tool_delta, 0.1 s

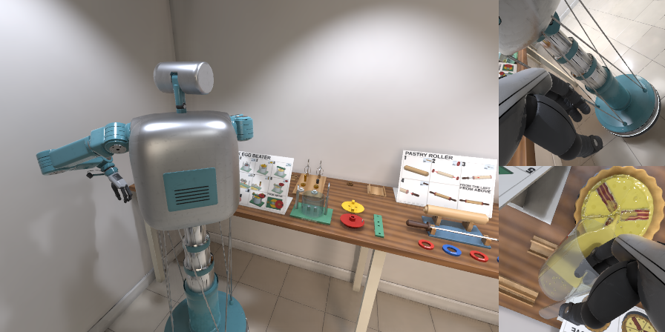R -236 511 1465, 63 36 69, -24 93 -26, 41, tips 16 20 124, 22 76 125, 4 76 125. L -662 637 1110, 0 100 1, -91 -1 42, 33, tips 15 -23 125, 21 -71 126, 4 -71 125. Base. Camera 1585, 0 38 92, 100 1 0

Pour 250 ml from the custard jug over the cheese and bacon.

R500501497501500500485t503537487i499474492m500485495 L500500500t500500500i500501500m500500500 B500500500
